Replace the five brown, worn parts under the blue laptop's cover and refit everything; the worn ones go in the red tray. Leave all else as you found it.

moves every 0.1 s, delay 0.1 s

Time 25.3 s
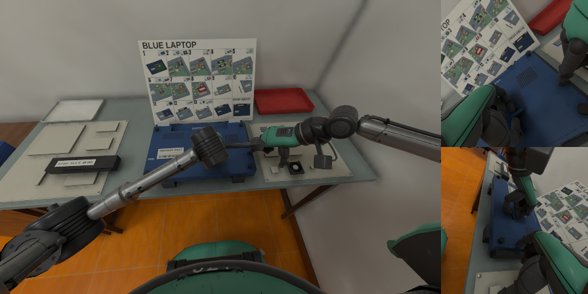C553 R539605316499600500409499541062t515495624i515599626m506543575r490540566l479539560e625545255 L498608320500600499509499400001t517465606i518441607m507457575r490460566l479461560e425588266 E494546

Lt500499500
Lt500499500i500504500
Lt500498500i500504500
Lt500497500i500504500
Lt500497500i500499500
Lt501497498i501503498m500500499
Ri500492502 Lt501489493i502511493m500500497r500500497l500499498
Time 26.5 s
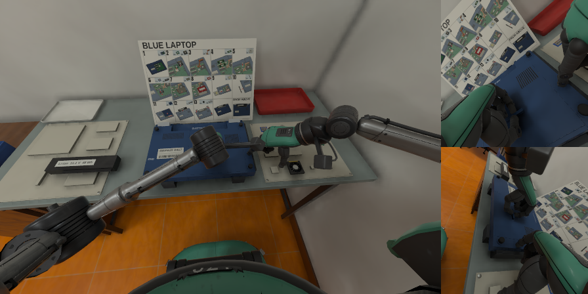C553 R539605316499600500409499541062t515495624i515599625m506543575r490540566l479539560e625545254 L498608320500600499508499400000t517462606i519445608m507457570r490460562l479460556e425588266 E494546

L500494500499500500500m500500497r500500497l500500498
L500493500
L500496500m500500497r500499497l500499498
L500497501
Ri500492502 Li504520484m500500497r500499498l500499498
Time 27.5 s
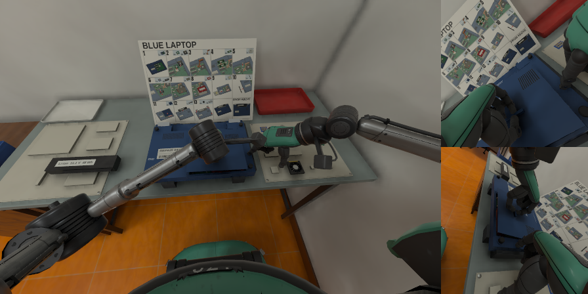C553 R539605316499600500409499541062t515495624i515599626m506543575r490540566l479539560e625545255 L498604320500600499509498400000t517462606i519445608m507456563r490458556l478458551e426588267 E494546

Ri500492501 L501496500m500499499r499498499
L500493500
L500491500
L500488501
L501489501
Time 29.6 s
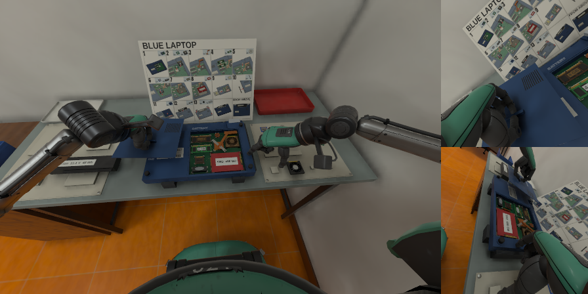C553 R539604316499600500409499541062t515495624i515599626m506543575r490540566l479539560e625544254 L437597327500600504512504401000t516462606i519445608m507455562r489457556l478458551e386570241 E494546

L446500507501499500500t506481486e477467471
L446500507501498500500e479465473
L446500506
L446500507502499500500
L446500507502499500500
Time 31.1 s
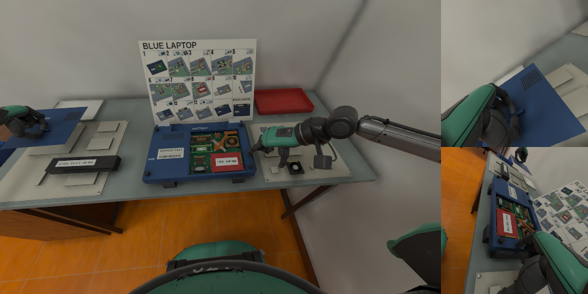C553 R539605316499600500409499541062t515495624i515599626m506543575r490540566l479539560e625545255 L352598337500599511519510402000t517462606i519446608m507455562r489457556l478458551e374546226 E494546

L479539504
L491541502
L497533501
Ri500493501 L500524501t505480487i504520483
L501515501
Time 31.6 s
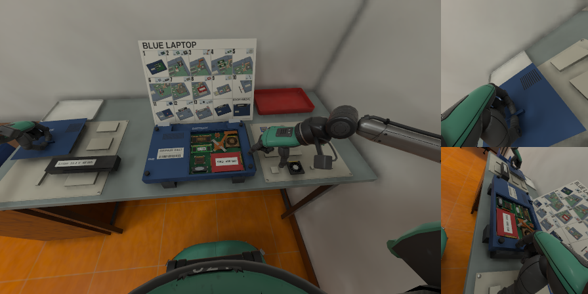C553 R539605316499600500409499541062t515495624i515599625m506543575r490540566l479539560e625545255 L346617338500599511519511402000t517462606i519446608m507455562r489457556l478458551e378559231 E494546

L501507500
L501503500t504485491i503516488
Lt502495497i501506496
Lt500501500i500499500
hold
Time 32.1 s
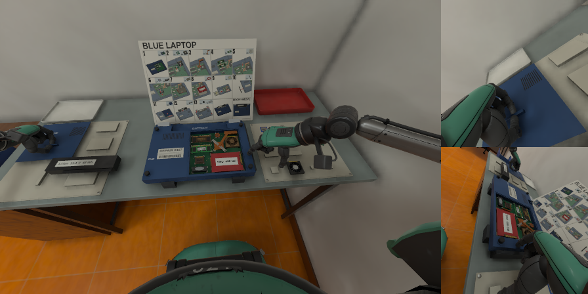C553 R539605316499600500409499541062t515495624i515599625m506543575r490540566l479539560e625545255 L346618338499599511519511402000t517463606i519444609m507455562r489457556l478458551e378559231 E494546

Lt500502500i500497500
Lt500503500i500497500
Lt500506500i499493500m500501502r500501501l500501501
Lt501508500i499493500m500501506r500501502l501502504
Lm500500507r500502506l500501503
Li499498499m500500506r500501504l501502505
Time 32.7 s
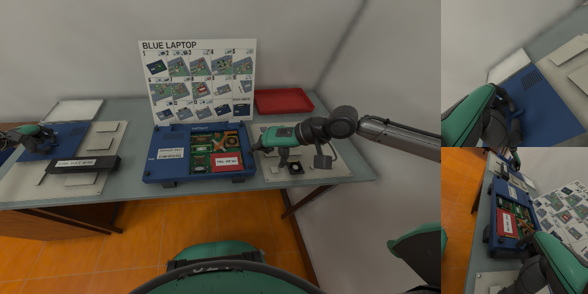C553 R539605316499600500409499541062t515495624i515599625m506543575r490540566l479539560e625545255 L346618338499599511519511402010t518471606i518436608m507456568r490459559l478459554e378559231 E494546

Lt500502501m500500506r500501506l500500503
Lr500501505l500500503
Lm500501504l500500502
hold
Ri501492502 Lr500500501l501500501
L500499501l501500501
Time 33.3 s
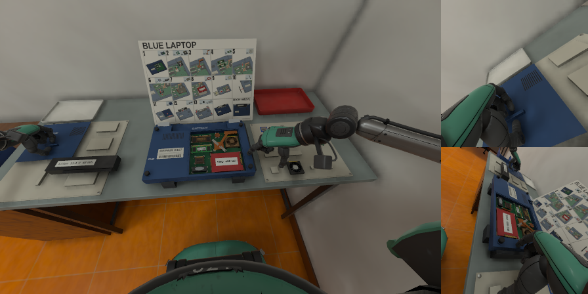C553 R539605316499600500409499541062t515495624i515599625m506543575r490540566l479539560e625545255 L346618338499599511519511402009t518471606i518436608m507457574r490460565l478460558e378559231 E494546

L500494501
Ri500492502 L500486500
L501474500t500498500l500501501
L502464500t500499500i500499500
L511460501500502499500
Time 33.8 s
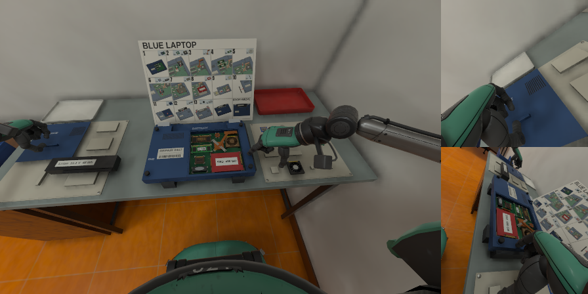C553 R539605316499600500409499541062t515495624i515599626m506543575r490540566l479539560e625545255 L347607338499599511519511402009t518471607i518436608m507457574r490460566l478461559e376554229 E494546

L523463501499505499500
L535475501499513500500
L544489500500521500500l501500500
L550498500500524500500
L553500501500524500500e501504501
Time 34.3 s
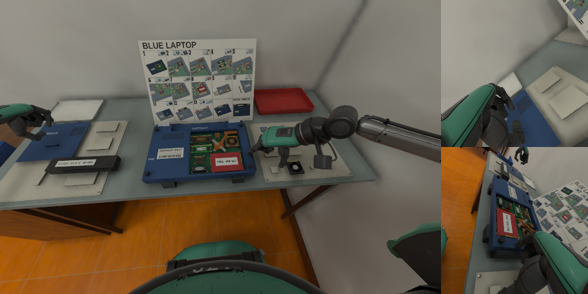C553 R539605316499600500409499541062t515495624i515599626m506543575r490540566l479539560e625545255 L366596337502599510492510401010t518471607i518435608m507457574r490460566l479461559e374548226 E494546

L555501501500523500500
L555501501500523499500
Ri500493501 L555501501500523499500
L555501502500522499500
L555501502500522500500
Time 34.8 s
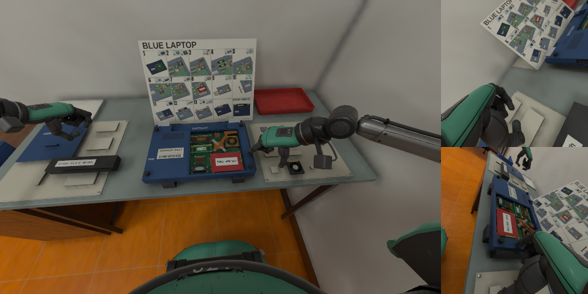C553 R539605316499600500409499541062t515495624i515599625m506543575r490540566l479539560e625545255 L398597337507599508449510415010t518471607i518435608m507457574r490460566l479461559e376555230 E494546

L555501501500522500500
L555501501500522500500
L554501501500522499500
L554500501500522499500
L555500501500522500500
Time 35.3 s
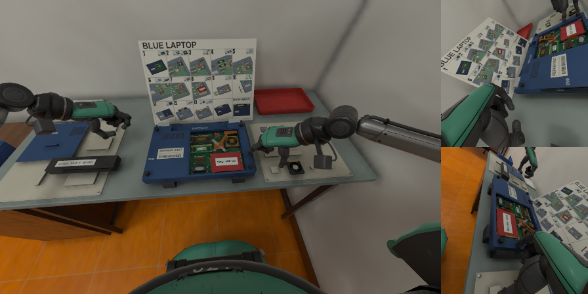C553 R539605316499600500409499541062t515495624i515599625m506543575r490540566l479539560e625545255 L428597337509599505419510443010t518471607i518435608m507457574r490460566l479461559e383565242 E494546

L555501501500522500500
L554501502500522499500
L554501502500522499500
L555501501500522500500
L555501501500522500500
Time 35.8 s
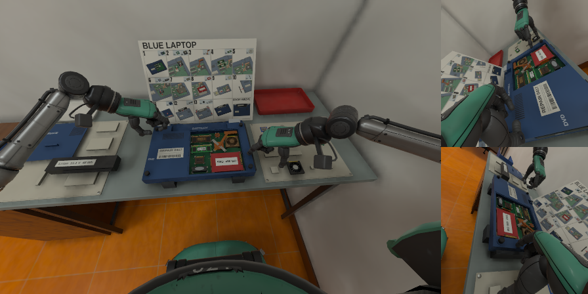C553 R539605316499600500409499541062t515495624i515599625m506543575r490540566l479539560e625545255 L455598337511599501403510476010t518471607i518435608m507457574r490460566l479461559e396572260 E494546

L555500501500522500500
Ri501492502 L555500501501522499500
L555500501501522499500
L555501501500521500500
L555501501500521500500
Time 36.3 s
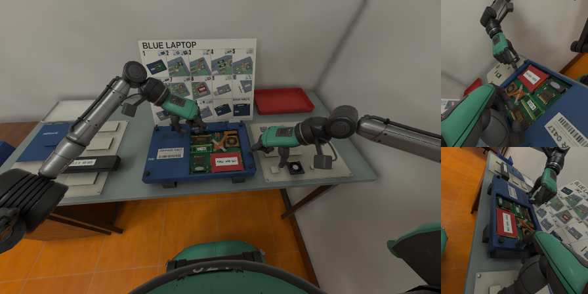C553 R539605316499600500409499541062t515495624i515599626m506543575r490540566l479539560e625545255 L484598337510599497402511517010t518471607i518435608m507457574r490460566l479461559e416572277 E494546

L553501501500522500500
L549502501500522500500
L533511501501514500500
L516519500
Ri500492501 L504515500
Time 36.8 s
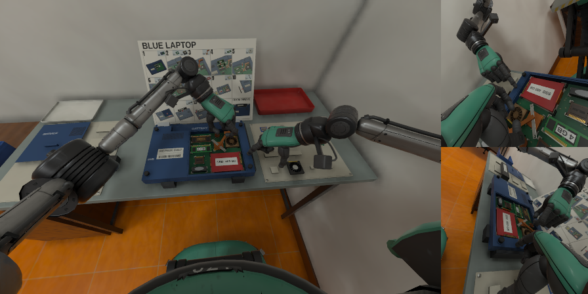C553 R539605316499600500409499541062t515495624i516599626m506543575r490540566l479539560e624545255 L505603337509599494411510545010t518471607i518435608m507457574r490460566l479461559e435568287 E494546

L500506501
Ri500492501
hold
L500502501
L498509502
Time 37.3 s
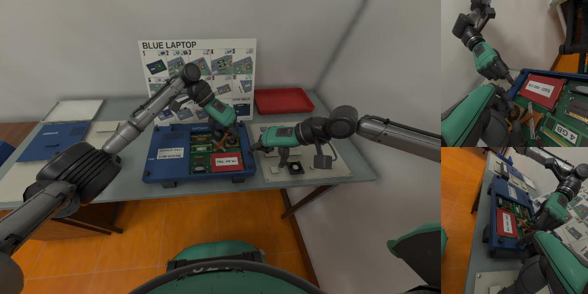C553 R539605316499600500409499541062t515495624i515600625m506543575r490540566l479539560e625545255 L505604337509599495411510545010t518471607i518435608m507457574r490460566l479461559e435569286 E494546

Ri500492502 L498516503501499501500
L499516502
L499511501
L499506501
L500502501
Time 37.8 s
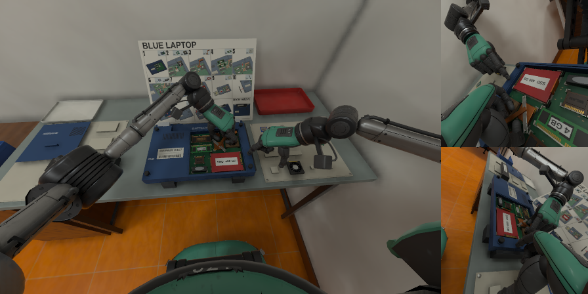C553 R539605316499600500409499541062t515495624i515600625m506543575r490540566l479539560e625545255 L504610338508600496411509544010t518471607i518435607m507457574r490460566l479461559e436570285 E494546

hold
Ri500492502 Lt500497500i500502501
Lt500495500i500504501
Ri500492502
Li501505500
Lt500501500i501505500
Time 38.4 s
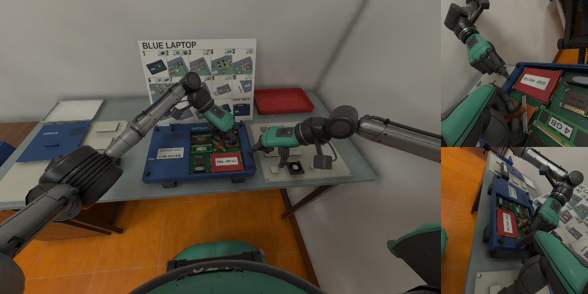C553 R539605316499600500409499541062t515495624i515599626m506543575r490540566l479539560e625545255 L504610338508600496411509544004t518467607i518439608m507457574r490460566l479461559e436570285 E494546

Lt500503500i501505500
Li500505500
Li500505500
Li500502500
Lt500496499i500502499m499500499
Ri500492501 Lt501492496i501505496m500500497r500500497l500500498
